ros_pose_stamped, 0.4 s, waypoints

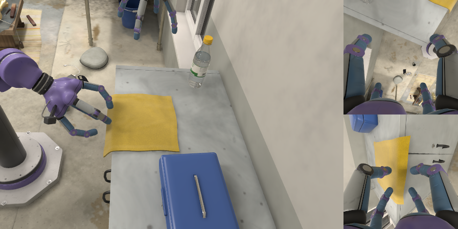R 570 -336 920, 76 -11 -64, -41 68 -61, 76, tips 0 -48 179, 48 0 179, 0 48 179, -48 0 179. L 737 19 1070, 0 0 -100, -41 -91 0, 195, tips 0 110 179, 110 0 179, 0 -110 179, -110 0 179. Camera 630 -854 1554, 21 63 -75, 98 -14 16
right_pose: {position: {x: 0.5703, y: -0.3362, z: 0.9198}, orientation: {x: -0.338, y: 0.840, z: -0.215, w: 0.367}}
right_gripper: {position: 0.0763}
right_thumb: {thumb_x: 0.0000, thumb_y: -0.0477, thumb_z: 0.1790}
right_index: {index_x: 0.0479, index_y: 0.0002, index_z: 0.1787}
right_middle: {middle_x: -0.0002, middle_y: 0.0482, middle_z: 0.1788}
right_ring: {ring_x: -0.0478, ring_y: 0.0000, ring_z: 0.1786}
left_pose: {position: {x: 0.7372, y: 0.0189, z: 1.0705}, orientation: {x: -0.978, y: 0.209, z: 0.000, w: 0.000}}
left_gripper: {position: 0.1954}
left_thumb: {thumb_x: 0.0000, thumb_y: 0.1098, thumb_z: 0.1788}
left_index: {index_x: 0.1099, index_y: 0.0000, index_z: 0.1788}
left_middle: {middle_x: 0.0000, middle_y: -0.1099, middle_z: 0.1788}
left_ring: {ring_x: -0.1099, ring_y: 0.0000, ring_z: 0.1788}

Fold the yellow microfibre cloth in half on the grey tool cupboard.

right_pose: {position: {x: 0.5884, y: -0.3367, z: 0.8963}, orientation: {x: -0.332, y: 0.829, z: -0.224, w: 0.390}}
right_gripper: {position: 0.0762}
right_thumb: {thumb_x: 0.0000, thumb_y: -0.0478, thumb_z: 0.1790}
right_index: {index_x: 0.0479, index_y: 0.0002, index_z: 0.1786}
right_middle: {middle_x: -0.0003, middle_y: 0.0483, middle_z: 0.1787}
right_ring: {ring_x: -0.0474, ring_y: 0.0000, ring_z: 0.1791}
left_pose: {position: {x: 0.7372, y: 0.0189, z: 1.0706}, orientation: {x: -0.978, y: 0.209, z: -0.001, w: 0.000}}
